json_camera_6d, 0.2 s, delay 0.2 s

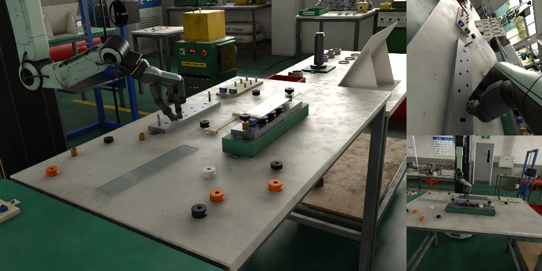R -86 -67 1261, 31 94 11, 86 -33 39, 0, tips 19 44 148, 21 68 152, 8 54 76, -13 52 67. Base. Camera 435, -6 -93 -37
{"arm": {"position": [-0.086, -0.067, 1.261], "rotation": [-0.407, 0.025, 0.913, 0.860, -0.326, 0.392], "gripper": 0.000, "thumb": [0.019, 0.044, 0.148], "index": [0.021, 0.068, 0.152], "middle": [0.008, 0.054, 0.076], "ring": [-0.013, 0.052, 0.067]}, "base": [0.000, 0.000, 0.000]}

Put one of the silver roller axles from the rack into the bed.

{"arm": {"position": [-0.086, -0.066, 1.261], "rotation": [-0.407, 0.024, 0.913, 0.860, -0.326, 0.392], "gripper": 0.005, "thumb": [0.020, 0.038, 0.148], "index": [0.021, 0.076, 0.151], "middle": [0.008, 0.053, 0.076], "ring": [-0.013, 0.052, 0.068]}, "base": [0.000, 0.000, 0.000]}
